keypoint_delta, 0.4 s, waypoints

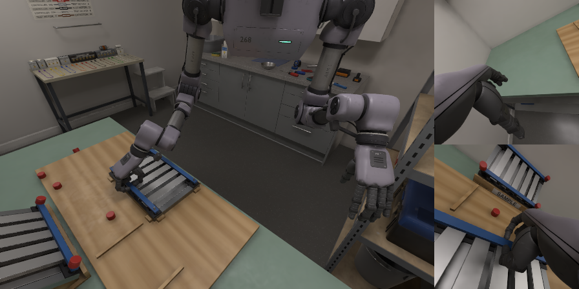R -304 590 520, -3 100 -2, -80 -3 -59, 5, tips 16 31 108, 22 57 110, 5 45 63, -12 43 56, -28 40 51. L 348 421 352, 0 100 0, 20 0 98, 96, tips 15 12 123, 26 -105 124, 5 -106 125, -16 -106 122, -40 -102 103. Base. Camera 634, 1 60 80, 100 -2 0

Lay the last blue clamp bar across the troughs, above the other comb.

R499502500498499498505500503t502508497i499491494m500499501r500500500l500500500 L500500501 B500500500
